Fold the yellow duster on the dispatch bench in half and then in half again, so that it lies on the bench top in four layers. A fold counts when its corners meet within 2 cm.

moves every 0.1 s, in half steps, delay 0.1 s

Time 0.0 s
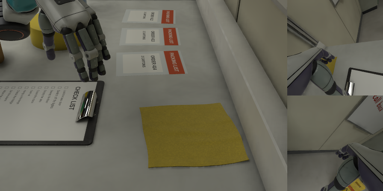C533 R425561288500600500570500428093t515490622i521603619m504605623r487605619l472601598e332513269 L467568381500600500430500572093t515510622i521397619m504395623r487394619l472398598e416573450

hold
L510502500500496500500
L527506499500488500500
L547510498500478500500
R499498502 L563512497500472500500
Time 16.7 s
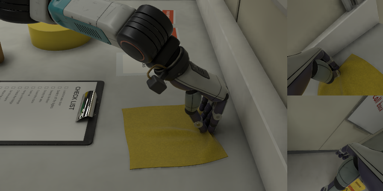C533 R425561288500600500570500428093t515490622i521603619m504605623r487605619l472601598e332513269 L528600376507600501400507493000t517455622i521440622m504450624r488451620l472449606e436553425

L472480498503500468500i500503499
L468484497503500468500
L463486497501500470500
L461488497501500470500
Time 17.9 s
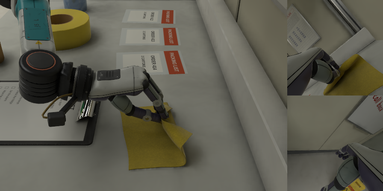C533 R425561288500600500570500428093t515490622i521603619m504605623r487605619l472601598e332513269 L506593375562578504422563495000t517454622i521440622m504450624r488451620l472449606e427551447

L470506499501500496500
L481506499
hold
hold
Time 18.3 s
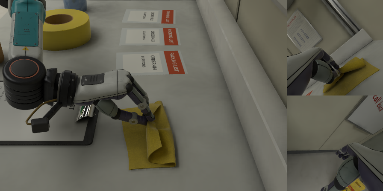C533 R425561288500600500570500428093t515490622i521603619m504605623r487605619l472601598e332513269 L499594374565576504424565495000t517454622i521440622m504450624r488451620l472449606e426552448

hold
hold
hold
hold
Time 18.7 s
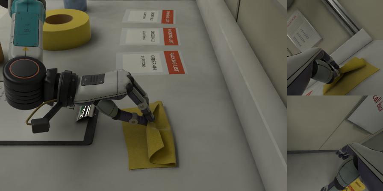C533 R425561288500600500570500428093t515490622i521603619m504605623r487605619l472601598e332513269 L499594374565576504424565495000t517454622i521440622m504450624r488451620l472449606e426552448

hold
L491504496501490496500
L483510493502482494500
L483516493499486497500
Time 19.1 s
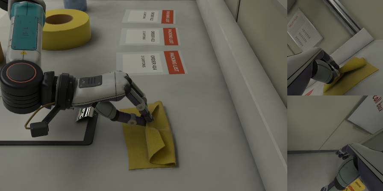C533 R425560288500600500570500428093t515490622i521603619m504605623r487605619l472601598e332513269 L498595374566575507426567492000t517454622i521440622m504450624r488451620l472449606e427553447

L488518497
L489516498
L492512497
hold
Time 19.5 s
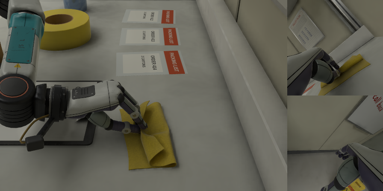C533 R425561288500600500570500428093t515490622i521603619m504605623r487605619l472601598e332513269 L496598373566574510427567488000t517454622i521440622m504450624r488451620l472449606e427557443

hold
hold
hold
hold
